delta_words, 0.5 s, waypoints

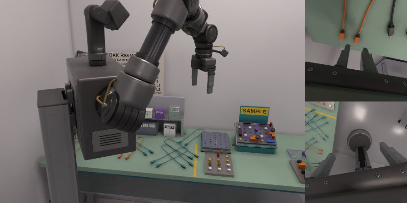R 197 325 1106, 0 100 0, 35 0 -94, 110. L -491 806 1514, -6 92 -40, 99 0 -16, 30. Base. Camera 883, 0 33 94, 100 0 0

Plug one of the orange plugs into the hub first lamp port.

R right 0 L right 1 down 30 near 15 cw 1 close 7 B500500500
